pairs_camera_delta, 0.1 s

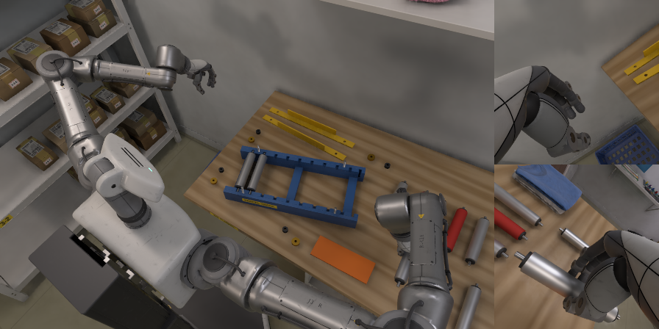R 451 255 948, 3 54 84, 84 44 -32, 26, tips 15 28 134, 26 70 135, 7 70 135, -11 46 60. L -158 -300 1335, 12 58 81, -60 69 -41, 30, tips 15 -27 134, 26 -74 135, 7 -74 135, -11 -43 71. Base. Camera 1103, -12 -58 -80

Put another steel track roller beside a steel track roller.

R: position x=+42 y=+30 z=-24 rotation rx=-1.6 ry=+3.7 rz=-0.1 grip=-15 thumb thumb_x=+2 thumb_y=+28 thumb_z=-9 index index_x=-3 index_y=-14 index_z=-4 middle middle_x=-1 middle_y=-13 middle_z=-5 ring ring_x=+0 ring_y=+0 ring_z=+0 | L: position x=+0 y=+0 z=+0 grip=+1 thumb thumb_x=+0 thumb_y=+0 thumb_z=-1 middle middle_x=+0 middle_y=+0 middle_z=+0 ring ring_x=+0 ring_y=-1 ring_z=-1 | base forward=+0 left=+0 turn_left=+0.0
